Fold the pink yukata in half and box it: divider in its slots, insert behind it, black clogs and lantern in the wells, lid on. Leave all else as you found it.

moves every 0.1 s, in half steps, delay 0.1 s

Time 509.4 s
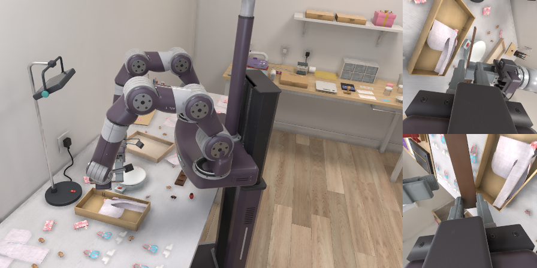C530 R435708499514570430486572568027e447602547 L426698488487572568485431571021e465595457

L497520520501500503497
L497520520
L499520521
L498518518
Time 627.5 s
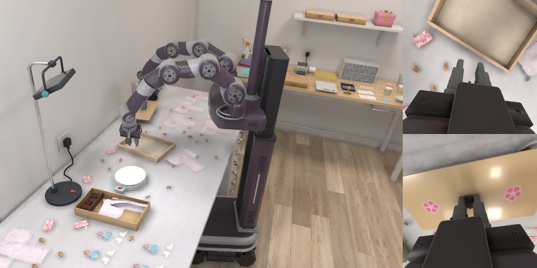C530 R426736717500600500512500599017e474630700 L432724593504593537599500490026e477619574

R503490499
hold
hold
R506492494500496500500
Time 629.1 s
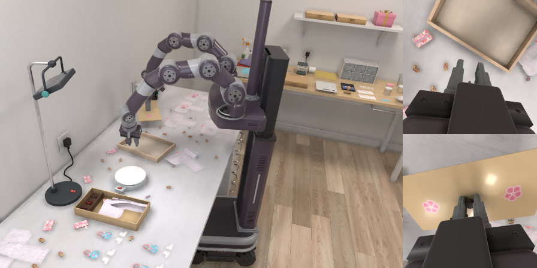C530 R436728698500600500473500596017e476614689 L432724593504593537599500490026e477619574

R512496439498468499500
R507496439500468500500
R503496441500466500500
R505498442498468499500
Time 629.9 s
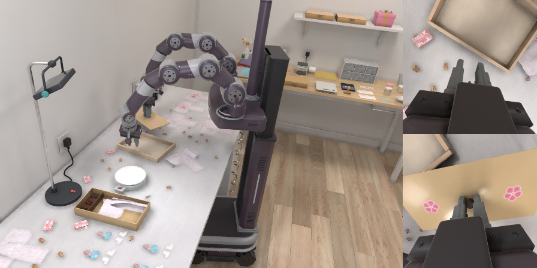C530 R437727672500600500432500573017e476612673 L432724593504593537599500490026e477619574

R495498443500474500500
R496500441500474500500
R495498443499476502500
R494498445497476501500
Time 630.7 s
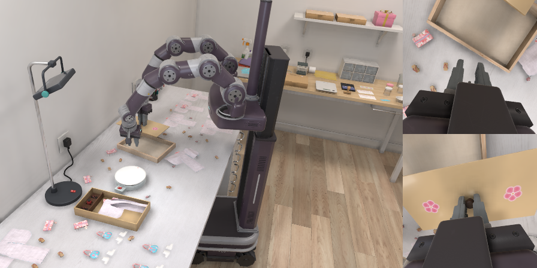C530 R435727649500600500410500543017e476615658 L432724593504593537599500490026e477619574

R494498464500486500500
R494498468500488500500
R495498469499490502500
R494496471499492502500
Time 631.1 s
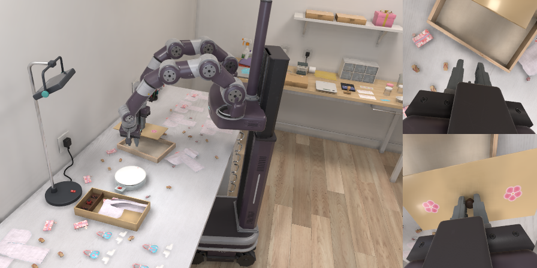C530 R433728640500600500406500533017e476617653 L432724593504593537599500490026e477619574

R497498475498492499500
R498498480498494499500
R498498487500496500500
hold
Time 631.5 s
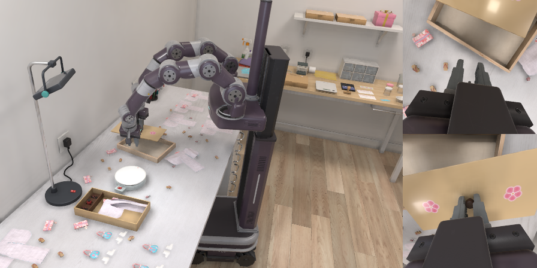C530 R432727634500600500404500527017e476618650 L432724593504593537599500490026e477619574

R501498498
R502498501499500502500
hold
hold
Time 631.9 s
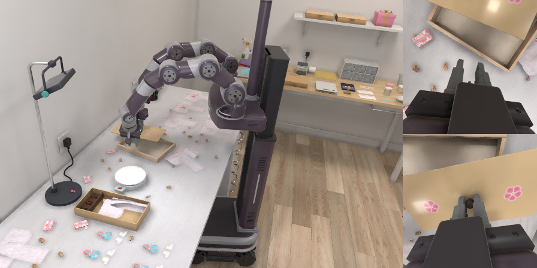C530 R432728634500600500404500526017e477619649 L432724593504593537599500490026e477619574

hold
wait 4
B500502500
B500507500
R502498501 B500515500
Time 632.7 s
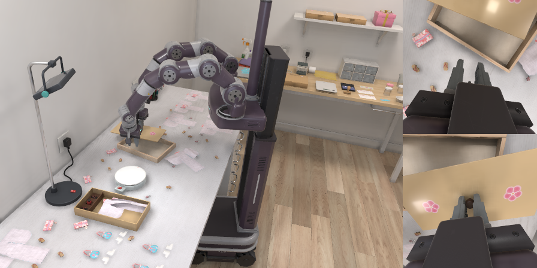C530 R432728633500600500404500526017e477619649 L432724592504593537599500490026e477619574

B501523500
B501531500
B501539500
B502545500
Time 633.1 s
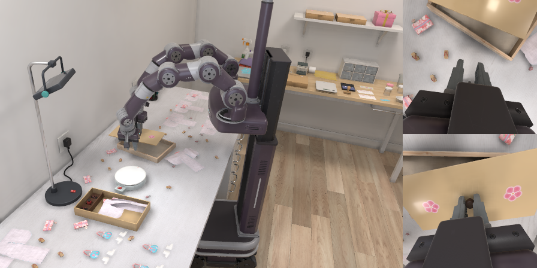C530 R431728623500600500404500526017e476619640 L432724582504593537599500490026e477619565

B502552500
B502557500
B502561500
B502565500
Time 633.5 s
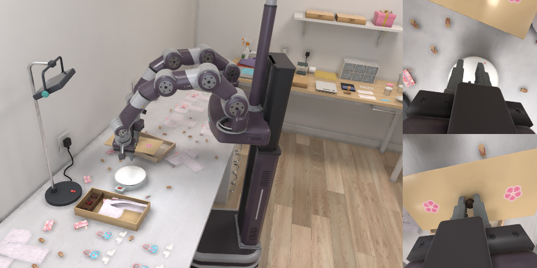C530 R431728600500600500404500526017e476619618 L431724559504593537599500490026e476619543

B502568500
B502571500
B502572500
B502572500
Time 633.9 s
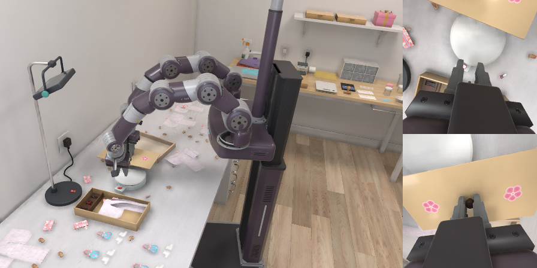C530 R430728570500600500404500526017e475619589 L430724529504593537599500490026e475619514

B502572500
B502570500
B503568500
B503564500
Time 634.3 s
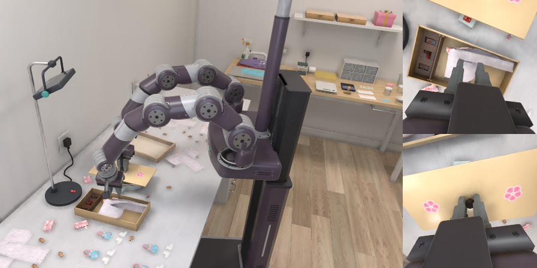C530 R429728539500600500404500526017e474619559 L429724498504593537599500490026e474619484

B502559500
B501555500
B501549500
B501543500
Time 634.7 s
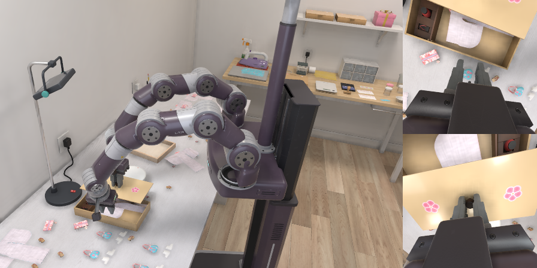C530 R428728514500600500404500526017e473619533 L429724473504593537599500490026e473619458

B501535500
B501528500
B501521500
B501513500
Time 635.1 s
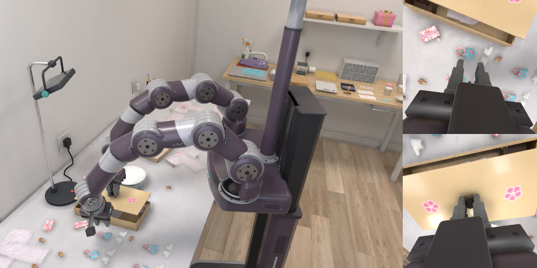C530 R428728500500600500404500526017e473619517 L428724459504593537599500490026e473619442

hold
hold
hold
hold
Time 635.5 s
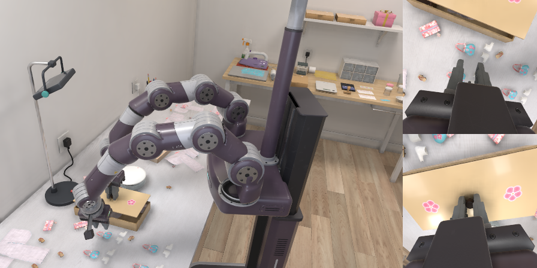C530 R428728498500600500404500526017e472619513 L428724457504593537599500490026e473619438

hold
hold
hold
hold
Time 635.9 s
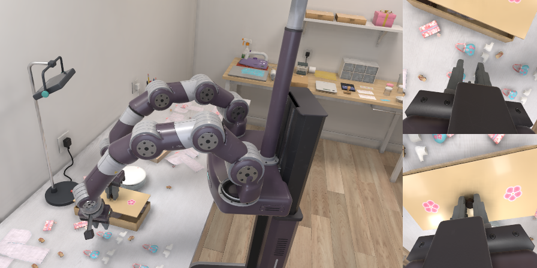C530 R428728498500600500404500526017e472619513 L428724457504593537599500490026e473619438

R502500501
R502502501
R502506501
R502508501
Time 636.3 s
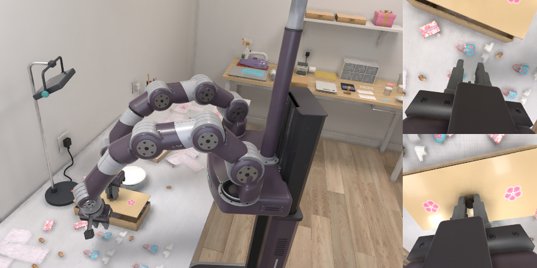C530 R428728498500600500404500526017e472619513 L428724457504593537599500490026e473619438

R502510501
R502512501
R502514501
R502514501
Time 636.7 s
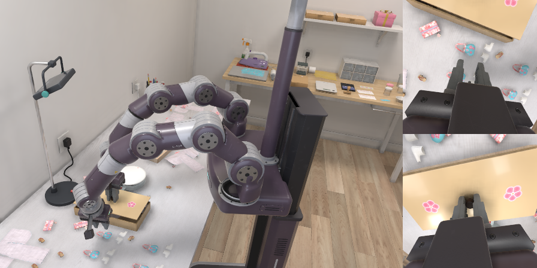C530 R427731498500600500404500526017e472621513 L428724457504593537599500490026e473619438

R502512501
R502510501
R501506503
R501502503
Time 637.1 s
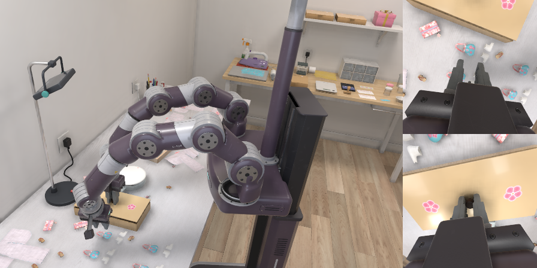C530 R427734498500600500404500526017e471624513 L428724457504593537599500490026e473619438

R502500501
hold
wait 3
R501498498
hold
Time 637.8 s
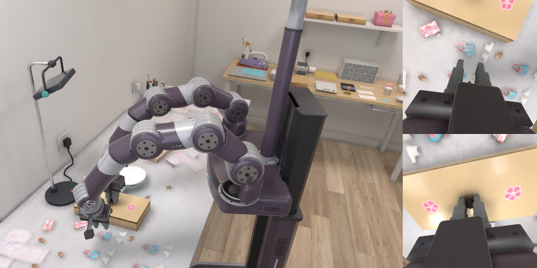C530 R427735498500600500404500526017e471625513 L428724457504593537599500490026e473619438

R502500501
R502500501
R502502501
R502502501
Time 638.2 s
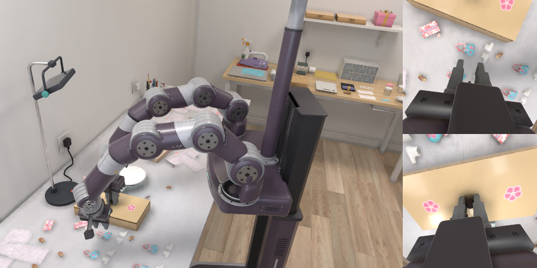C530 R427735498500600500404500526017e471625513 L428724457504593537599500490026e473619438

R502502501
R502502501
R502502501
R502502501
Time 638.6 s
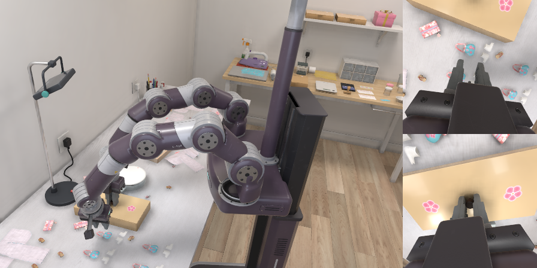C530 R427736498500600500404500526017e471626513 L428724457504593537599500490026e473619438

R502504501
hold
R502506501
hold
